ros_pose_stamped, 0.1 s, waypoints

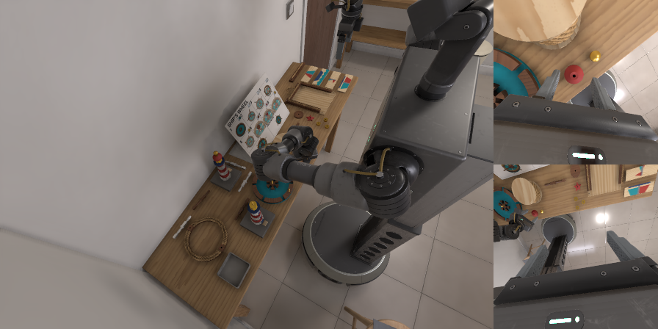R 340 -348 504, 0 0 -100, 0 -100 0, 110. L 369 -58 56, 15 -21 -97, -82 -58 0, 58. Base. Camera 166 597 1118, 36 -41 -84, -87 -48 -14
right_pose: {position: {x: 0.3397, y: -0.3477, z: 0.5036}, orientation: {x: -1.000, y: 0.000, z: 0.001, w: 0.000}}
right_gripper: {position: 0.1100}
left_pose: {position: {x: 0.3691, y: -0.0582, z: 0.0565}, orientation: {x: 0.881, y: -0.456, z: 0.114, w: 0.058}}
left_gripper: {position: 0.0577}
base: {forward: 0.0000, left: 0.0000, turn_left: 0.000}

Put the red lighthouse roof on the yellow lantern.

right_pose: {position: {x: 0.3395, y: -0.3476, z: 0.5039}, orientation: {x: -1.000, y: 0.000, z: 0.001, w: -0.001}}
left_pose: {position: {x: 0.3719, y: -0.0598, z: 0.0339}, orientation: {x: 0.879, y: -0.460, z: 0.115, w: 0.059}}
left_gripper: {position: 0.0584}
